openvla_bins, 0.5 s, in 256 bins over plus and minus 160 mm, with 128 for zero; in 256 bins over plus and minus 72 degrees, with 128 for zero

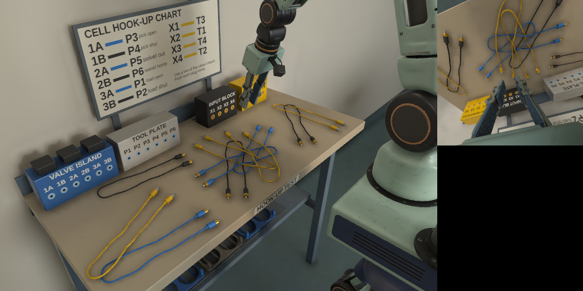R 93 -141 1014, -18 65 73, -77 38 -52, 28. Base. Camera 620, -4 -83 -55

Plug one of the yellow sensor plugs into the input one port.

87 155 198 128 132 130 52 128 128 128
